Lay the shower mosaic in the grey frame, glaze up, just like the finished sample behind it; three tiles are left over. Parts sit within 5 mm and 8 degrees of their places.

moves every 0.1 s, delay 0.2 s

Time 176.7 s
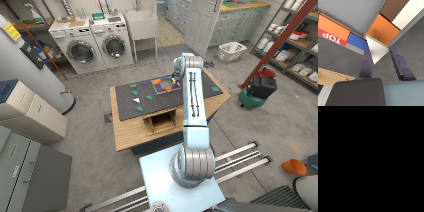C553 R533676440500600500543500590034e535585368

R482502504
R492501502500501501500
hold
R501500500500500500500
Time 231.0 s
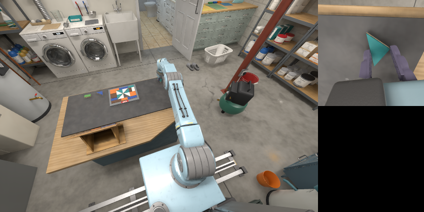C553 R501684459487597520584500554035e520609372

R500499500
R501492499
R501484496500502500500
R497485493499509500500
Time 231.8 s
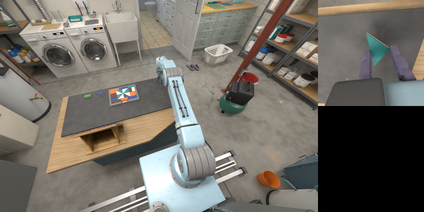C553 R499678456490598518593503537034e515599370

R479496481493538501500
R480496480493539500500
R479497480494539499500
R479498481495539498500
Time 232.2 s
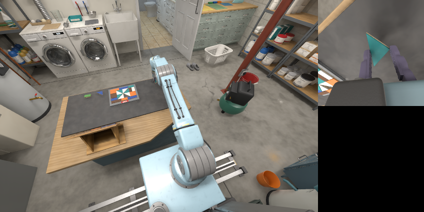C553 R490676448497599512598505482034e504595366

R479499480496540497500
R479499480497539497500
R479499480498539496500
R479500480498539496500
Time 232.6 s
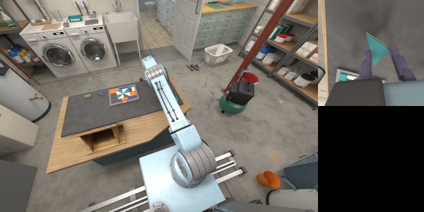C553 R480675439505600505571500430034e492594361

R479500481499539495500
R479500481500539494500
R479501481500539494500
R480502482501536494500
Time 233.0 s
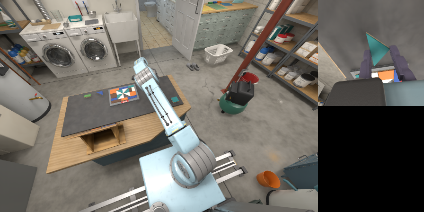C553 R471674430513599498519495402034e481596356

R482502484502533493500
R486501487502526494500
R491501491501517496500
R496501495501509498500
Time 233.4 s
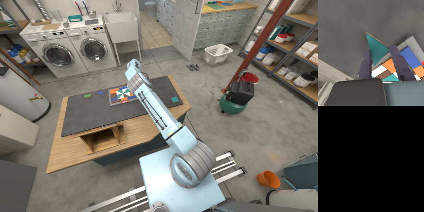C553 R463675423520598491467498406034e474601352

hold
hold
hold
hold
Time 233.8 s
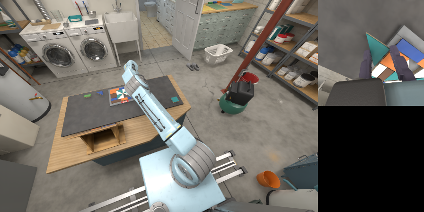C553 R461675421522597490456501410034e473602351

B500502500
B500509500
B501523500
B501538500
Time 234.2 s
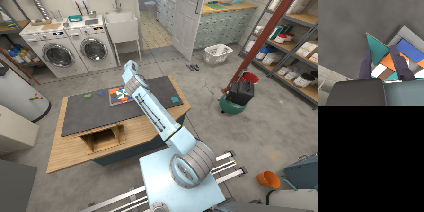C553 R461675421521597490456500410034e472602351

B500548500
B500550500
B500546500
B501536500
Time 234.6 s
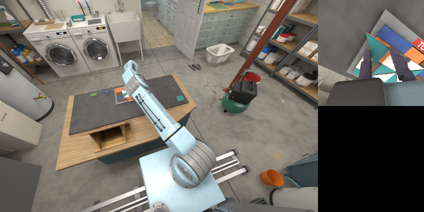C553 R461675421521597490456501410034e470601350

B501522500
hold
hold
hold
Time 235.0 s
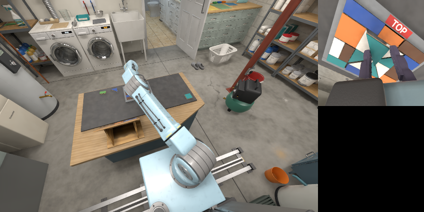C553 R461676421522597490456501410034e474601351

R499500500
hold
hold
R500506500
